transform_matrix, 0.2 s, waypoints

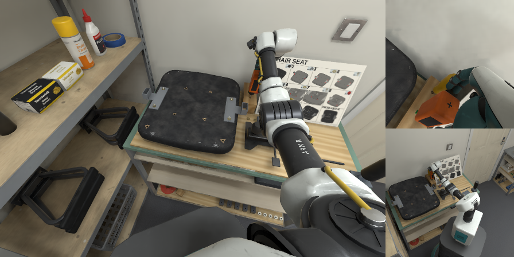R 620 -569 231, 0 0 -100, 86 -50 0, 67, tips 15 6 124, 24 88 125, 6 88 125, -10 41 66, -21 39 59. Base. Head -20 50. Camera 74 -32 677, 59 -22 -78, -34 -94 0
matrix: 0.505 0.863 0.001 0.620 0.863 -0.505 0.001 -0.569 0.001 0.001 -1.000 0.231; gripper: 0.067; thumb: 0.015 0.006 0.124; index: 0.024 0.088 0.125; middle: 0.006 0.088 0.125; ring: -0.010 0.041 0.066; little: -0.021 0.039 0.059
base: 0.000 0.000 0.000
head: -0.348 0.873

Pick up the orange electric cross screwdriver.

matrix: 0.505 0.863 0.003 0.620 0.863 -0.505 -0.002 -0.569 0.000 0.004 -1.000 0.193; ring: -0.010 0.041 0.065; little: -0.021 0.040 0.059
